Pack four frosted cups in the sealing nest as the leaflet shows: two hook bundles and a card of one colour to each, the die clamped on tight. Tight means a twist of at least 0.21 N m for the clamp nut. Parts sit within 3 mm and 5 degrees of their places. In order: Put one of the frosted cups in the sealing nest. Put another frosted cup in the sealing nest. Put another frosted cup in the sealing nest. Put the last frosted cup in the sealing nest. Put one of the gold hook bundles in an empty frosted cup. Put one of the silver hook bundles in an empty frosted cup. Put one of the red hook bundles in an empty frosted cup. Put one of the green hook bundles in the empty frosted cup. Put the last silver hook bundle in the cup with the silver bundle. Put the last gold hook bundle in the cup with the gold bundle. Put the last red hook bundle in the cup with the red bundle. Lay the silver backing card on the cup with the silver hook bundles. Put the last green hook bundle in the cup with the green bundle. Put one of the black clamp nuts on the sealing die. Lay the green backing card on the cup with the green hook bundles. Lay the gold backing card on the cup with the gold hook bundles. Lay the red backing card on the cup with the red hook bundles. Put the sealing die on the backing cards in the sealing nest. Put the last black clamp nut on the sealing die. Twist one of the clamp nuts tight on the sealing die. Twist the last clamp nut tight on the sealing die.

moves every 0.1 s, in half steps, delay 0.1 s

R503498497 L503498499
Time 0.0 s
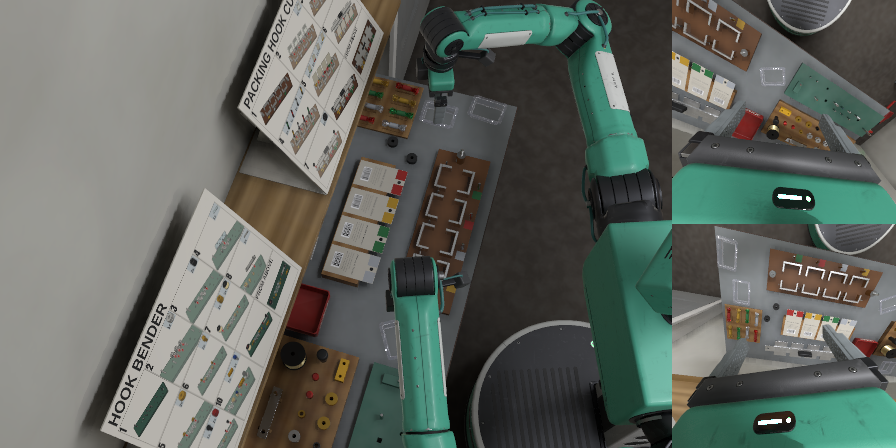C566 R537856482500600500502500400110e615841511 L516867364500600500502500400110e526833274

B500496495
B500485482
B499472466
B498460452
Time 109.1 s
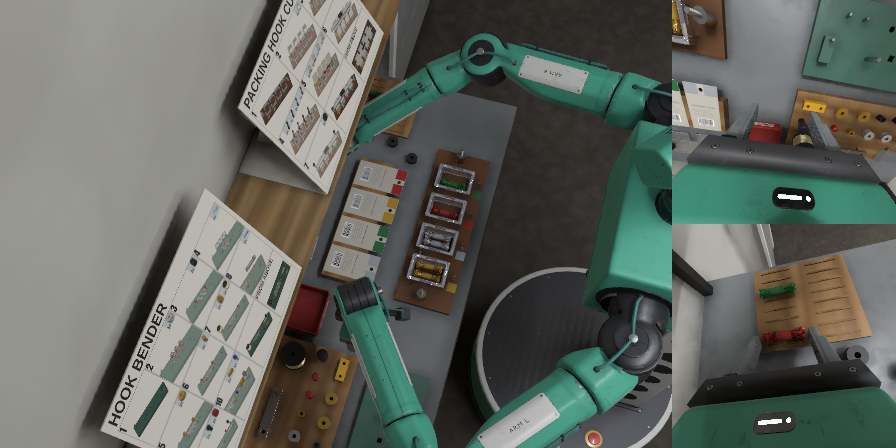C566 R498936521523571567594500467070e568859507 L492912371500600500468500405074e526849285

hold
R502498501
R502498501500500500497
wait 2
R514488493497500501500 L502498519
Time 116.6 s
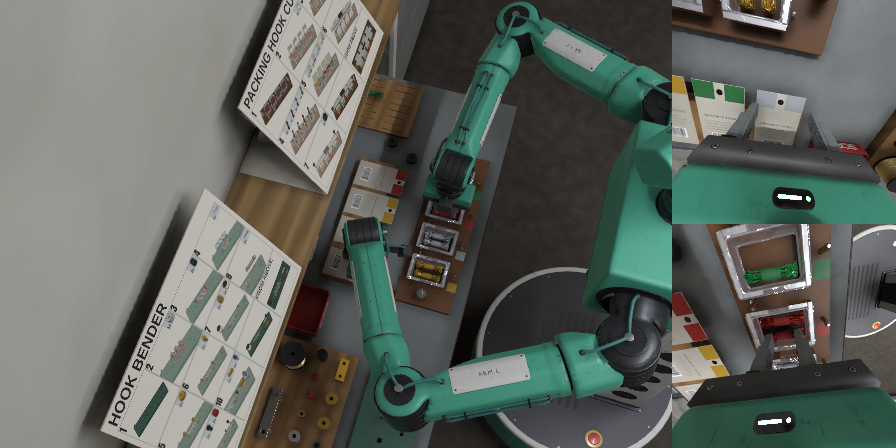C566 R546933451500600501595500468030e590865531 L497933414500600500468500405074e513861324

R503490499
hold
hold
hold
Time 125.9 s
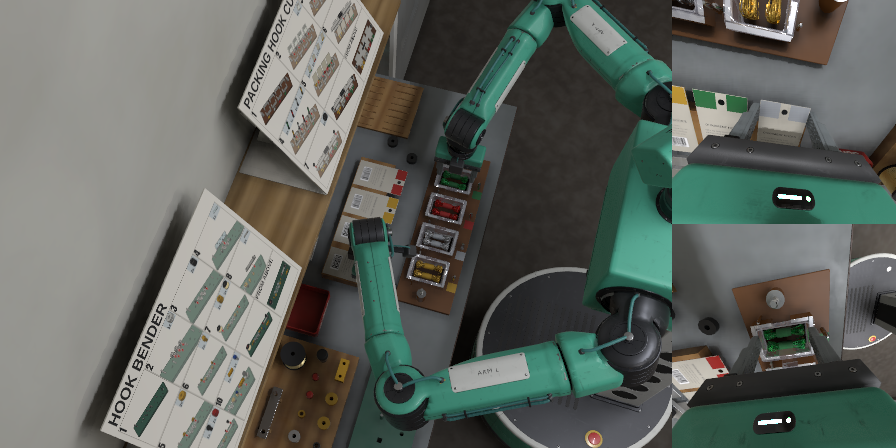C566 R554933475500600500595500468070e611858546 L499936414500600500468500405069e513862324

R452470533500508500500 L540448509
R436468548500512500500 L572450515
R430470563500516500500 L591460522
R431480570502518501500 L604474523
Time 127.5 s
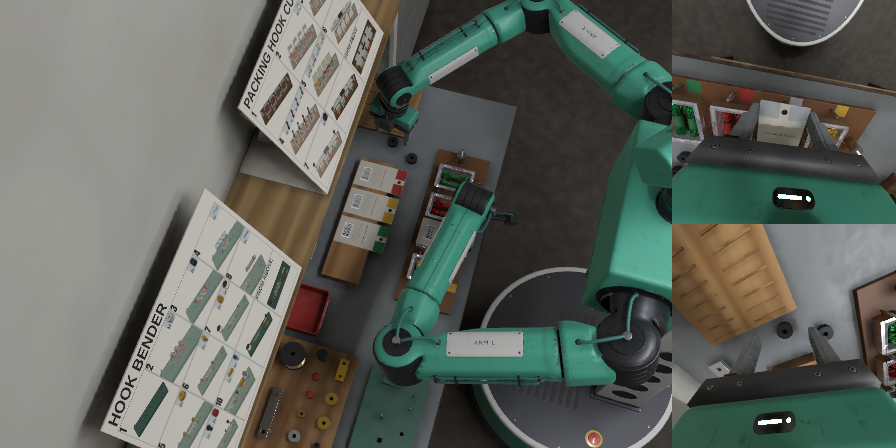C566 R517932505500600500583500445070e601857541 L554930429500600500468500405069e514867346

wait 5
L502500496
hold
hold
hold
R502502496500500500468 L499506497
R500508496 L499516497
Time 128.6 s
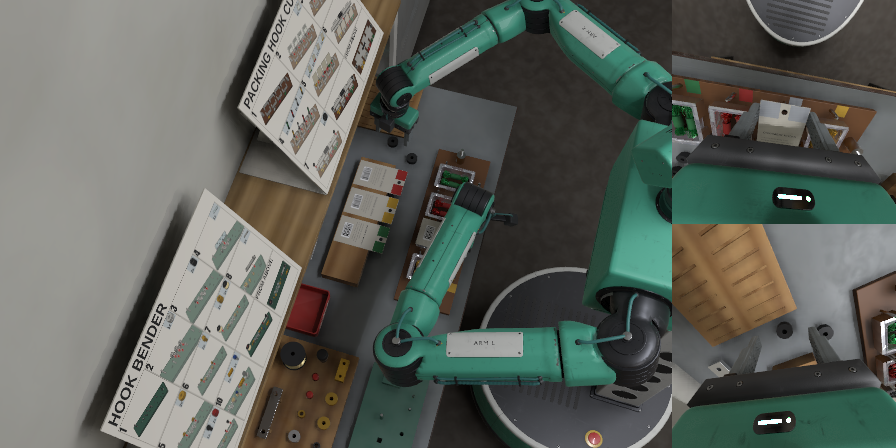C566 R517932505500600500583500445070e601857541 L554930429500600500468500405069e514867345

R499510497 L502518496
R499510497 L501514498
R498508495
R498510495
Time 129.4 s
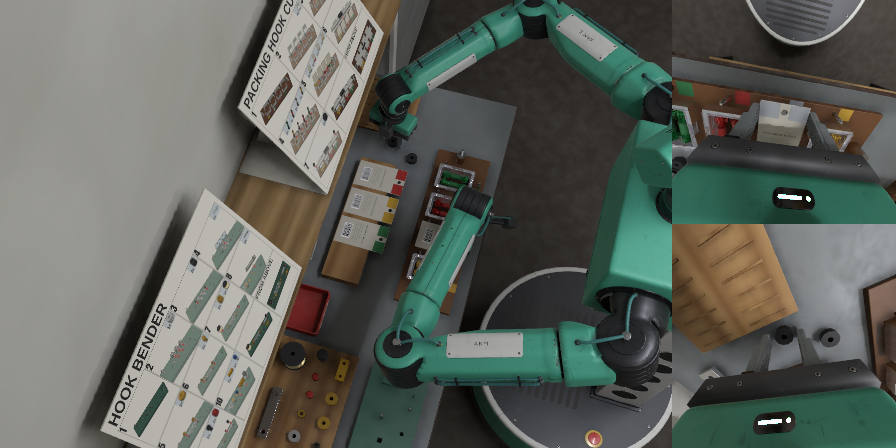C566 R517939504500600500583500445038e600860539 L554934429500600500468500405069e514869345

R501506498
hold
hold
hold
R501498498500500500472 L502500496500500500514
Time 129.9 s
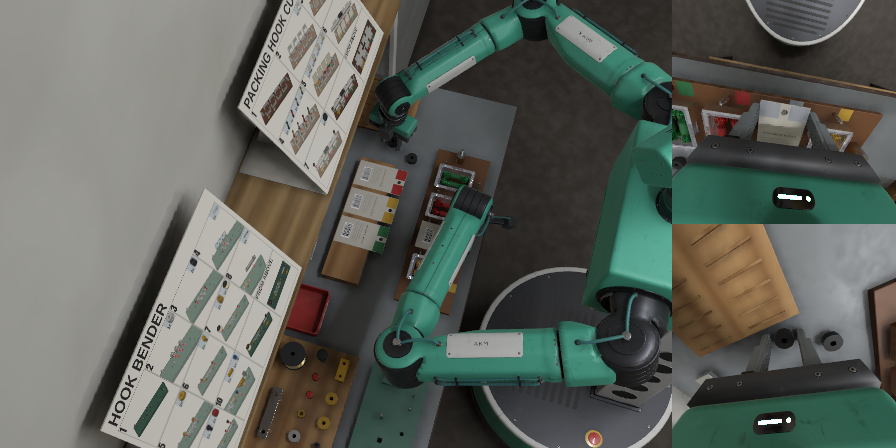C566 R517941504500600500583500445038e600861539 L554934429500600500468500405069e514869345

L502500496500500500505
hold
hold
hold
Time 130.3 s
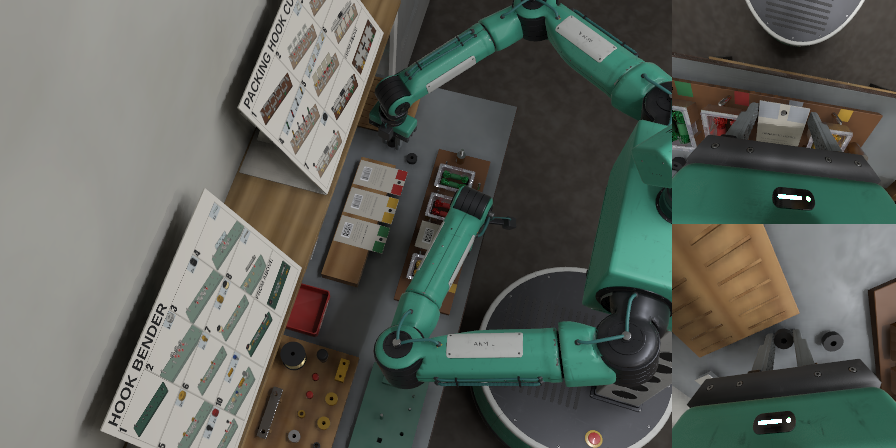C566 R517941504500600500583500445026e600861539 L554934428500600500468500405074e514869345

hold
R503478499 L501478498
R510460498500504500500 L494458499
R533450495500516500500e522472519 L468446499
R558452493500528500500 L442444498
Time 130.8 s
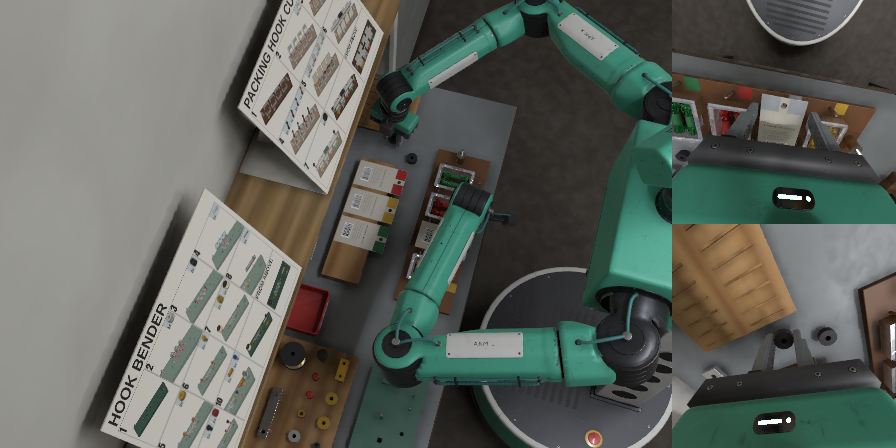C566 R517936504500600500583500444026e601859540 L553930429500600500468500405074e514867345

R566460499500534500500 L419462500
R567472508500536500500 L404486504
R561482517501536498500 L396504506
R557488519499536497500 L396510506
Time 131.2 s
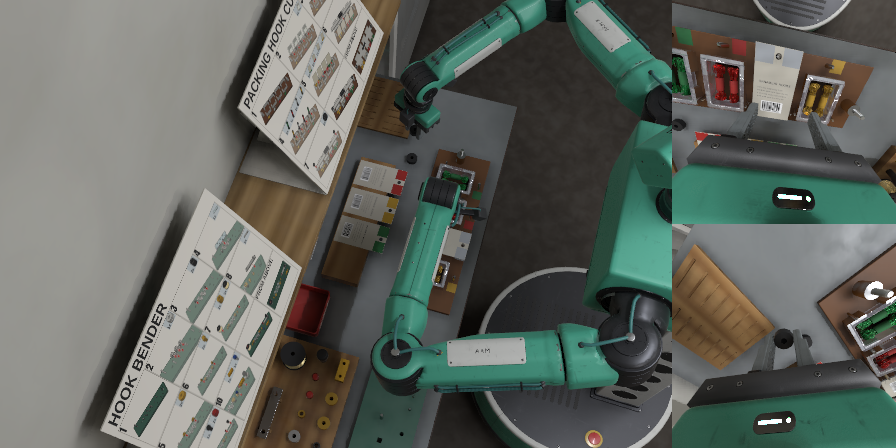C566 R532928505499600500564501423026e612855547 L534922429501600500468500405074e512860339

R553490518498536499500 L398518506
R553492518500536500500 L401524510
R551496519500536500500 L413526513
R550496521500536500500 L425524514
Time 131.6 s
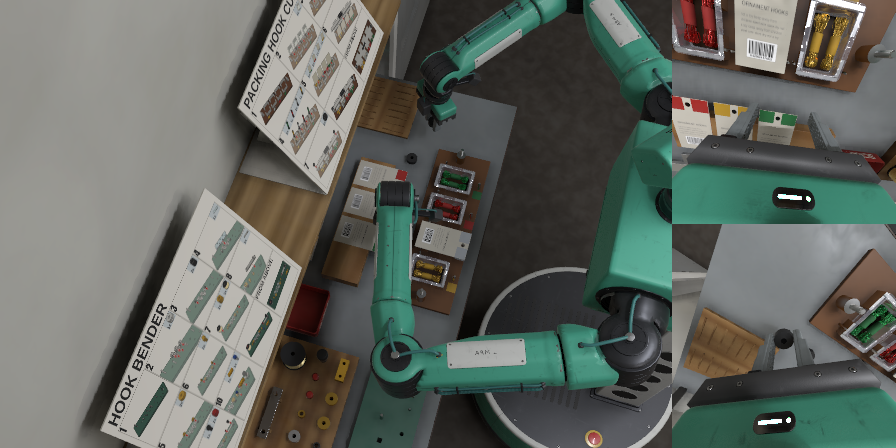C566 R544926510500600500541500409026e624854551 L511927431501600500468500405074e512860338

R550498521500536500500 L449520512
R552500521501536498500e546488510 L471516506
R552500521501536498500 L488510501
R552498521500536500500 L498506499
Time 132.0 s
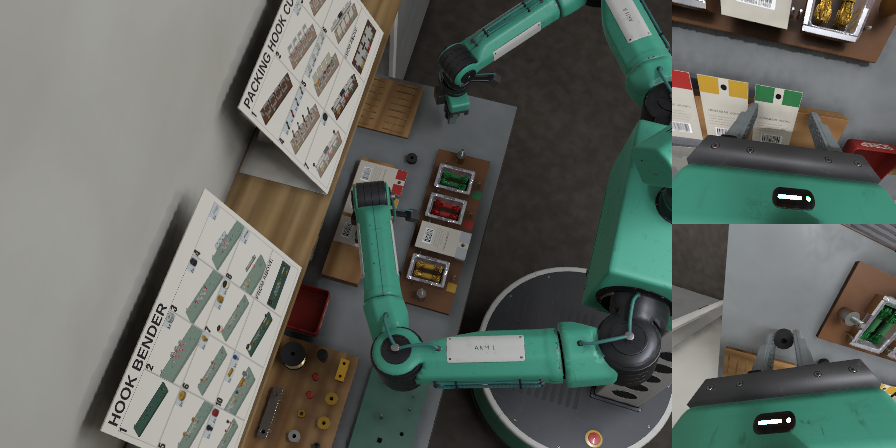C566 R555926515500600500514500401026e635852554 L501931434501600500468500405074e512862342

R554500522500536500500
R557502524500536500500
R561504525500536500500
R563504526500534500500
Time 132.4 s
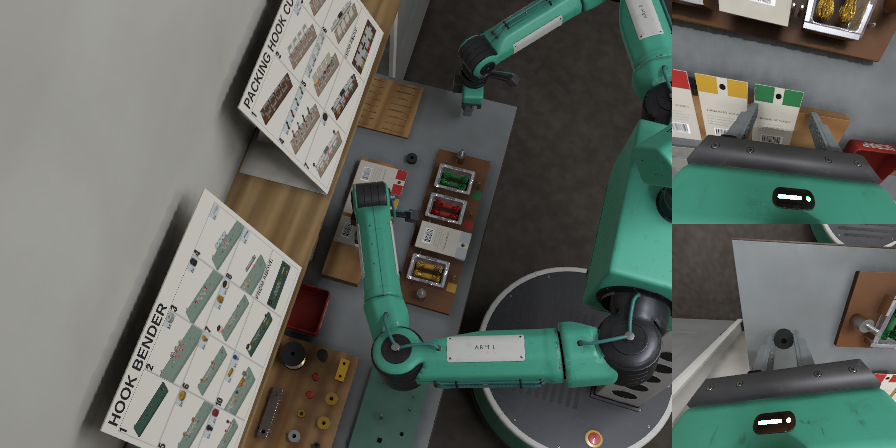C566 R567927520500600500487500401026e648851556 L501932434500600500468500405074e513862342

R559502525501528498500
R551500519501518498500
R529498509500510500500
hold
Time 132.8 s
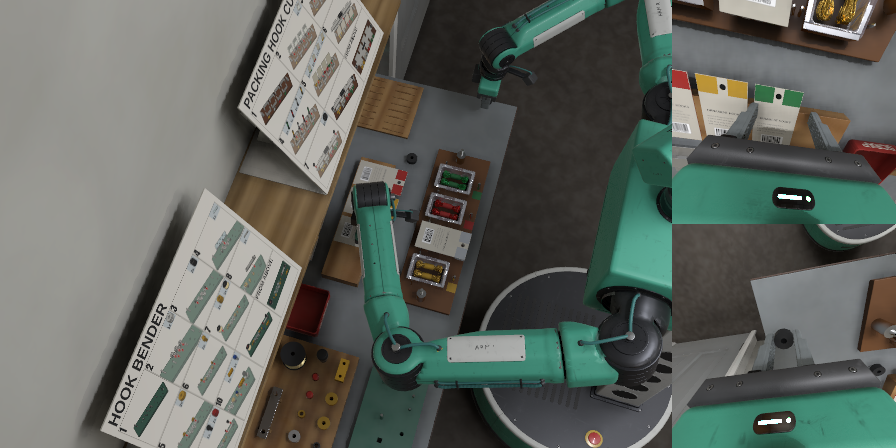C566 R578928526500600500469500405026e662849555 L501932434500600500468500405074e513862342

hold
hold
L500508500
L500518500
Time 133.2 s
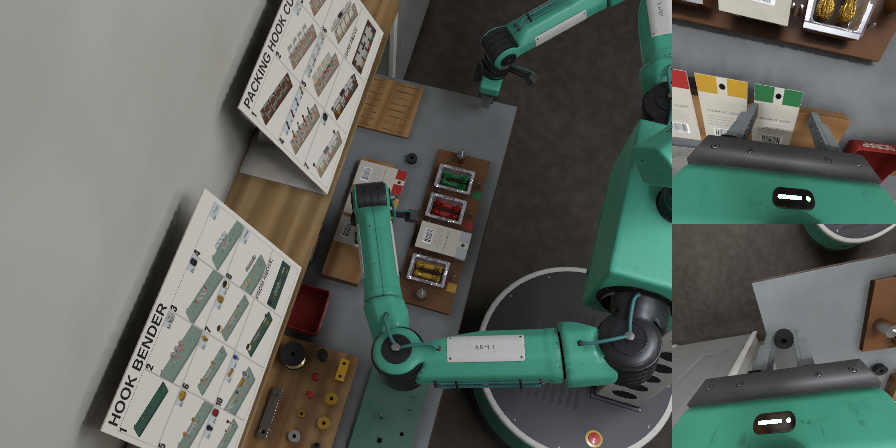C566 R578928526500600500468500405026e663848555 L501932434500600500468500405074e513862342

L501516498
L499508497
L497504492
L495504487
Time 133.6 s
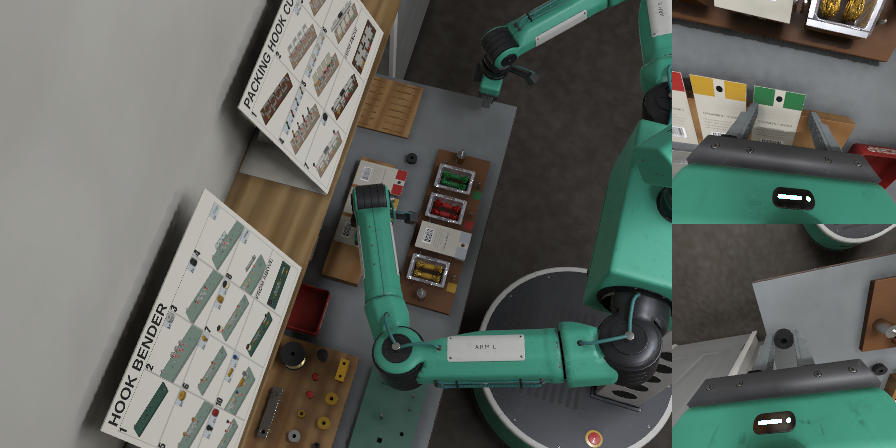C566 R578928526500600500468500405026e663848555 L501935434500600501468501405075e513864343

L494504484
L496502485497500501500
L499496488
L503490493
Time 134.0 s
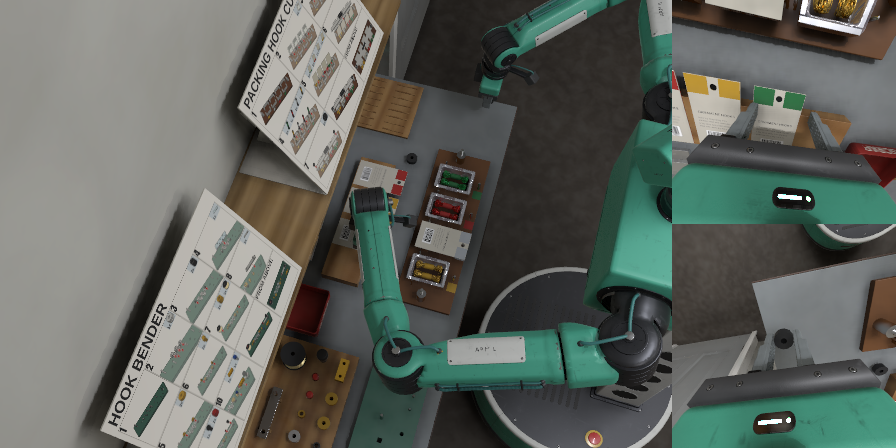C566 R578928526500600500468500405026e663848555 L500935432500600501468501405075e513864341

L521488503
L536490512
L529496509
hold
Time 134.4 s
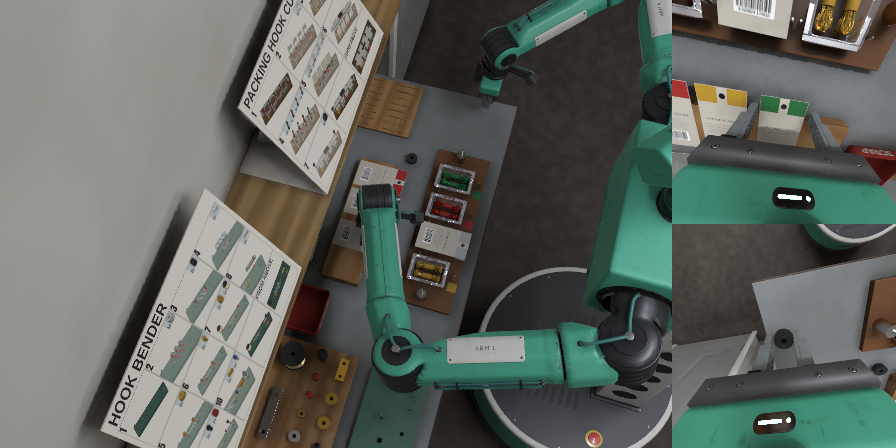C566 R578928526500600500468500405026e663848555 L505933433500600500468500405074e513863341

hold
hold
hold
hold
L499504497
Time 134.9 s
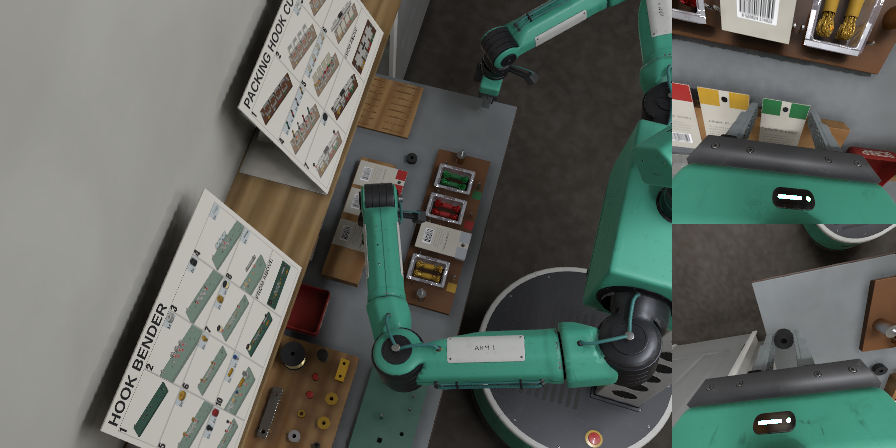C566 R578928526500600500468500405026e663848555 L505933433500600500468500405074e513863342

L496510494
L498512495
L500508496
L501504498
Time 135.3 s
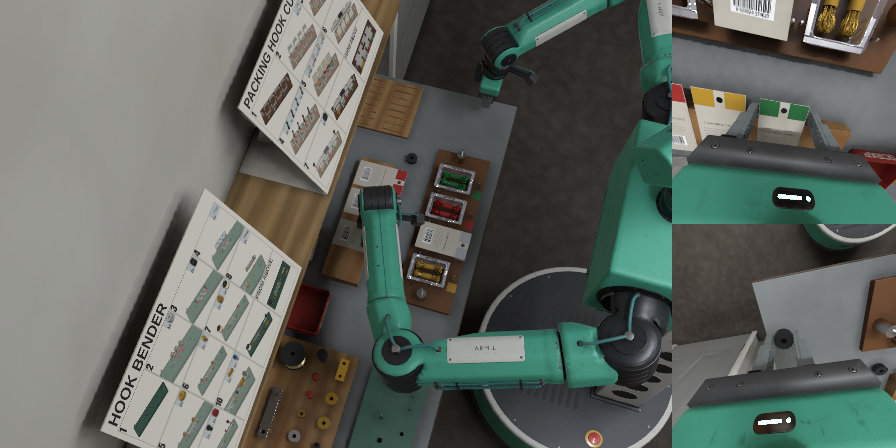C566 R578928526500600500468500405026e663848555 L504936433500600500468500405074e513864341

hold
hold
hold
L501498498500500500486
hold
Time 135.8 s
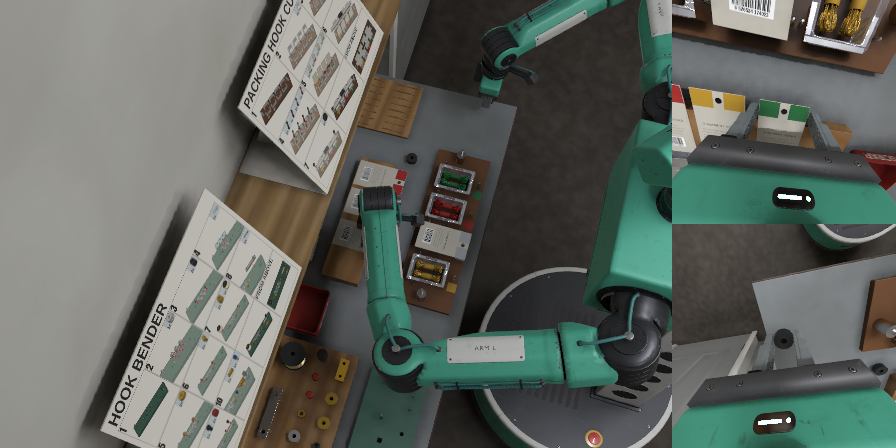C566 R578928526500600500468500405026e663848555 L504936433500600500468500405074e513864342

hold
hold
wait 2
L503480497
L508460501
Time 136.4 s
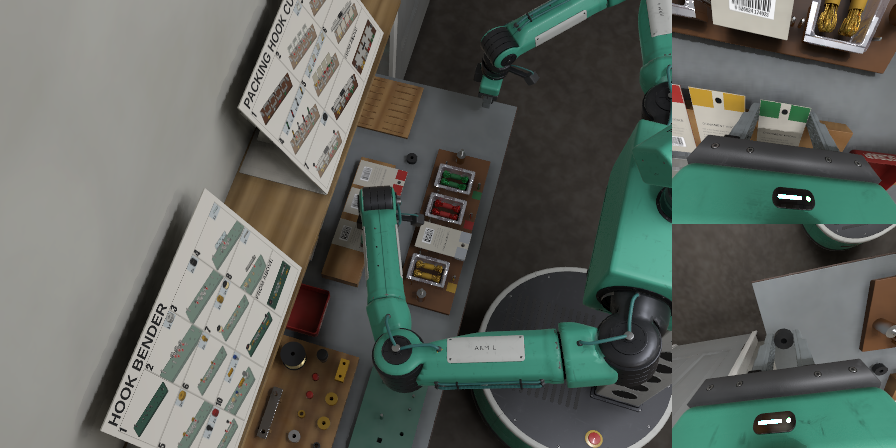C566 R578928526500600500468500405026e663848555 L504936433500600499468500405069e513864342

L529444513
L552438526
L569446538
L579460545
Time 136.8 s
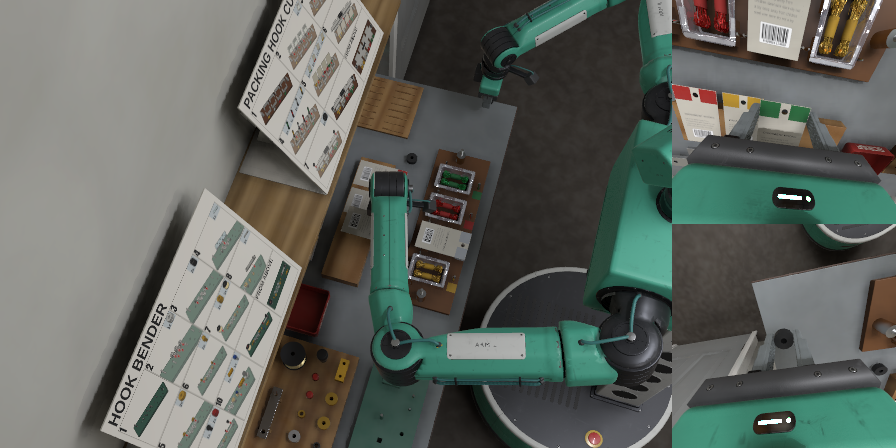C566 R578928526500600500468500405026e663848555 L512924437500600500468500405069e512860344

L586478548
L590488548
L592496548
L590500548
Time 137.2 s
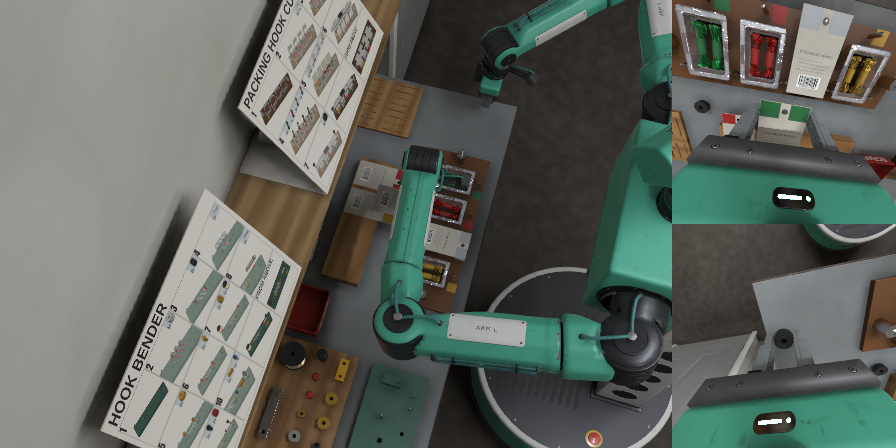C566 R578928526500600500468500405026e663848555 L531920448500600499468499405069e513858356

L589506545
L588512542
L588516542
L588520544
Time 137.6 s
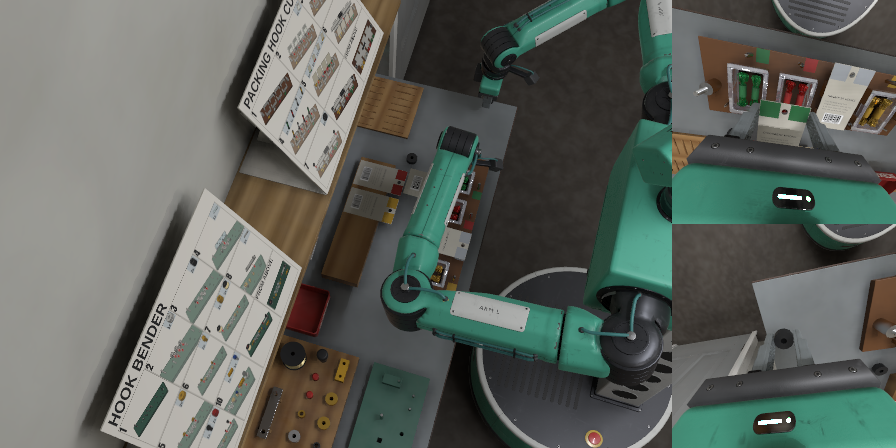C566 R578928526500600500468500405026e663848555 L550922459500600499468499405069e518861370

L577524539
L562528533
L541526521
L522520510
